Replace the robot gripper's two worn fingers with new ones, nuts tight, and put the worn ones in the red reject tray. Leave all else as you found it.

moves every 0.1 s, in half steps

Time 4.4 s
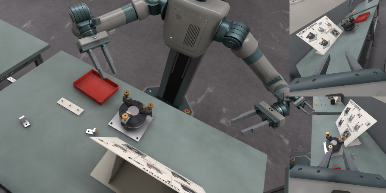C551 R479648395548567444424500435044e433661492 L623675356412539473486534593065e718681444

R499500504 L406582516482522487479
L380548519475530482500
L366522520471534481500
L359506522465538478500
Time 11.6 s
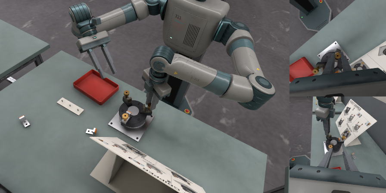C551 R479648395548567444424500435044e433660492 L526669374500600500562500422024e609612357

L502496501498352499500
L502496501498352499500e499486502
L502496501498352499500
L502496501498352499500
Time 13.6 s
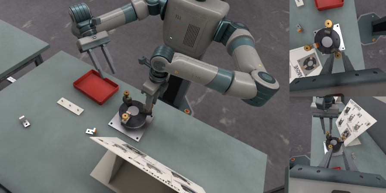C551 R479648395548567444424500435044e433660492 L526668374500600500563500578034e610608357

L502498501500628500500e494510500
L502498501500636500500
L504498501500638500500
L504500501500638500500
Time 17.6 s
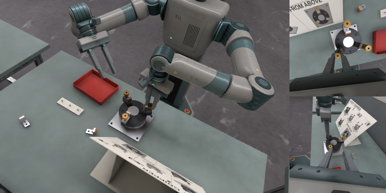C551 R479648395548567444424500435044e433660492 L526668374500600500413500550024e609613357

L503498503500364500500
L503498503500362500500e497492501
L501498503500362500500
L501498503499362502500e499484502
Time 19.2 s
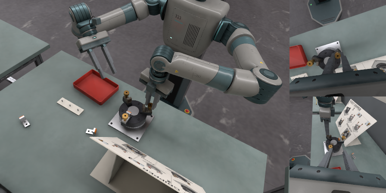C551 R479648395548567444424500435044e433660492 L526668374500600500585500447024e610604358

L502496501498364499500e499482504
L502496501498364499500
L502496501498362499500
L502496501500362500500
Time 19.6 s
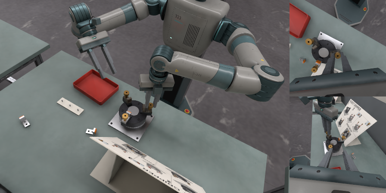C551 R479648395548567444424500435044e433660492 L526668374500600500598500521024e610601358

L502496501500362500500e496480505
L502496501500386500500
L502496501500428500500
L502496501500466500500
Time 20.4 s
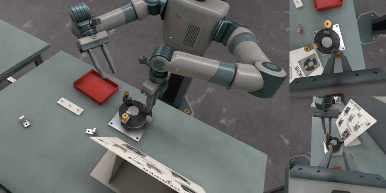C551 R479648395548567444424500435044e433660492 L526668374500600500561500580024e610598359

L504496501500500500509
L504498501500508500500
L502500501500546500500
L502500501500590500500
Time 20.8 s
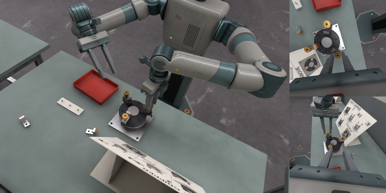C551 R479648395548567444424500435044e433660492 L526668374500600500566500575033e610599359

L502500501500624500500e497520497
L502500501500640500500
L504500501500646500500
L504500501500648500500e495524496
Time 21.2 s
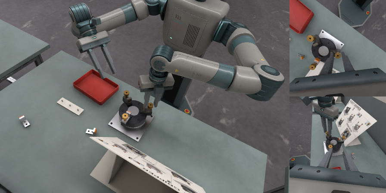C551 R479648395548567444424500435044e433660492 L526668374500600500599500512033e610602358

L502498501500648500500
L502498501500648500500
L502500501500648500500e494518498
L502498501500648500500
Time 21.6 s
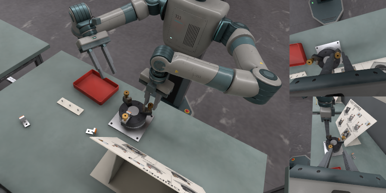C551 R479648395548567444424500435044e433660492 L526668374500600500576500434033e610605358

L504498501500648500500
L503498503500648500500
L501500503500648500500e496516499
L502500501498648499500
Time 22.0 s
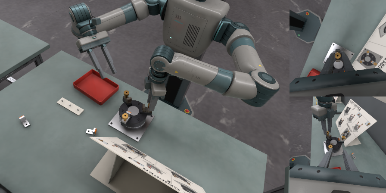C551 R479648395548567444424500435044e433660492 L526668374500600500502500400033e609608357

L502498501498648499500
L502498501500648500500
L504498501500646500500e496516499
L502498501500646500500
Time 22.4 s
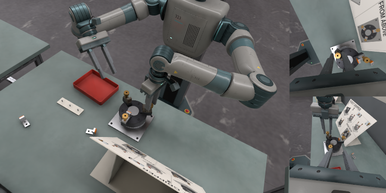C551 R479648395548567444424500435044e433660492 L526668374500600500427500431033e609610357

L504498501500648500500
L502498501500648500500e498512499
L502500501500648500500
L502498501500648500500
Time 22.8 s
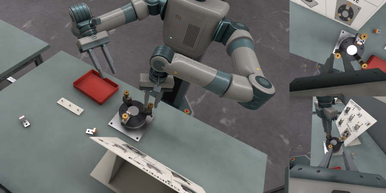C551 R479648395548567444424500435044e433660492 L526668374500600500400500507033e609612357

L501498503500648500500e498510499
L504498501500648500500
L504498501500648500500
L504498501500640500500
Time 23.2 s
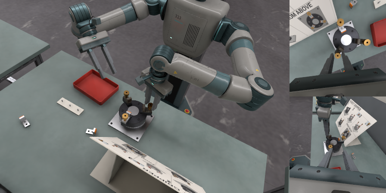C551 R479648395548567444424500435044e433660492 L526668374500600500439501579033e608614357

L502498501500602500500
hold
L502500501500522500500
L502498501500506500467
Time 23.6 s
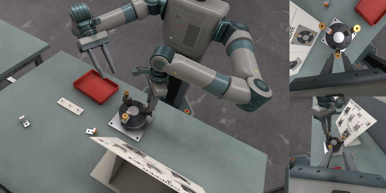C551 R479648395548567444424500435044e433660492 L526668374500600500478500598033e608615357

hold
hold
hold
L502498501500492500500
L502498501500454500500e497494501
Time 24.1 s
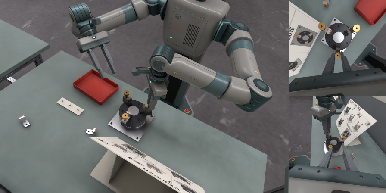C551 R479648395548567444424500435044e433660492 L526668374500600500478500598024e608615357

L502498501500410500500
L502498501500374500500
L502498501499360502500e497490501
L502498501499354502500
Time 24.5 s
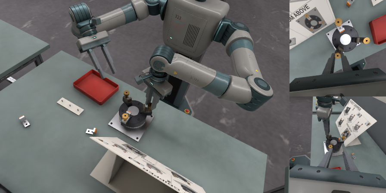C551 R479648395548567444424500435044e433660492 L526668374500600500428500569024e608614357

L502498501499352502500
L502498501499352502500e502490501
L502498501499352502500
L502498501499352502500
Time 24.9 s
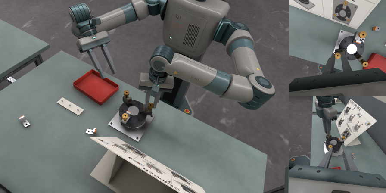C551 R479648395548567444424500435044e433660492 L526668374500600500400500493024e609612357

L502498501499352502500e499486502
L502498501500352500500
L502498501498352499500
L502498501498352499500
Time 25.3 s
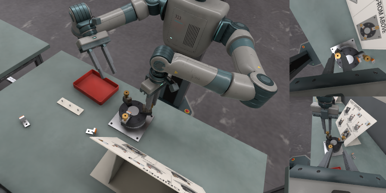C551 R479648395548567444424500435044e433660492 L526668374500600500438500422024e609609357

L502498501498352499500e499486502
L502496501497352501500
L502496501497352501500
L502496501497352501500e499486502
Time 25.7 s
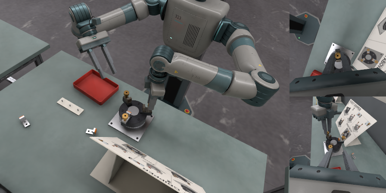C551 R479648395548567444424500435044e433660492 L526668374500600500517500401024e609607358

L502496501497352501500
L502496501500352500500e499480504
L502496501500352500500
L502496501500352500500
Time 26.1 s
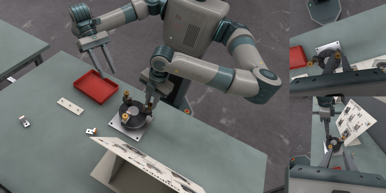C551 R479648395548567444424500435044e433660492 L526668374500600500584500446024e610604358

L502496501500352500500
L502496501500352500500e499480504
L502496501500352500500
L502496501500352500500
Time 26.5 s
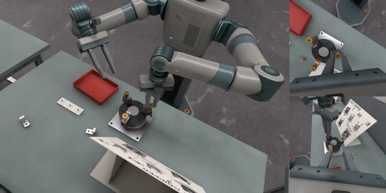C551 R479647395548567444424500435044e433660492 L526668374500600500597500526024e610601358

L502496501500360500500
L502496501498398499500
hold
hold
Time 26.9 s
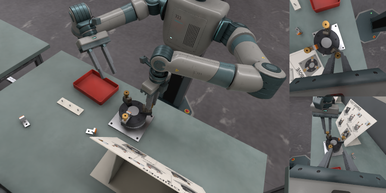C551 R479648395548567444424500435044e433660492 L526668374500600500563500578024e610599359

hold
L502496501500498500500
hold
L502496501499500502510
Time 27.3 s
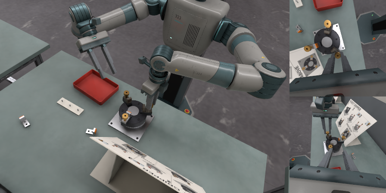C551 R479648395548567444424500435044e433660492 L526668374501600500561500580024e610599359

L502496501499500502509
hold
hold
L504500501500524500500
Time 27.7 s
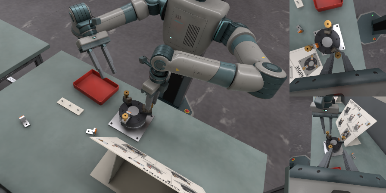C551 R479648395548567444424500435044e433660492 L526668374500600500561500579033e610599359

L504500501501568498500e494508500
L504500501501610498500
L501498503500634500500
L501498503500644500500e495522496
